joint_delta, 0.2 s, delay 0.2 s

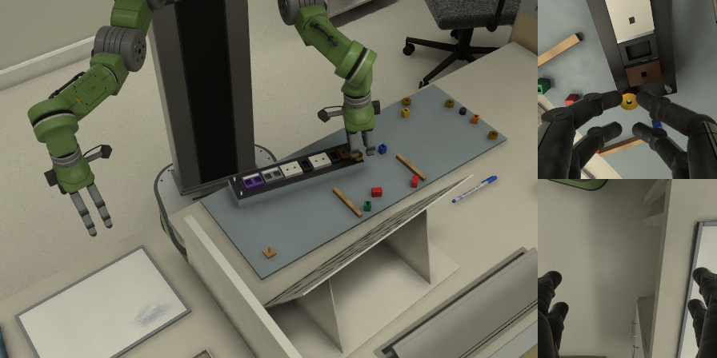R joints 35 -23 79 50 130 134 80, 407 -428 92, 0 0 -100, 97 25 0, 126, tips 18 -74 147, 18 74 147, -18 74 147, -18 -74 147. L joints -2 -29 85 47 37 -125 27, 475 214 87, 4 12 -99, -96 30 -1, 12, tips 19 15 145, 18 -13 144, -18 -13 145, -18 13 145. Torso joints 678. Base. Camera 1370 -361 1129, -63 24 -74, 37 93 -2

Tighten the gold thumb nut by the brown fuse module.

Ri500500500m500500500r500500500 L501501500498501499501515t500505501i500491502m500492502r500508502 B500500500
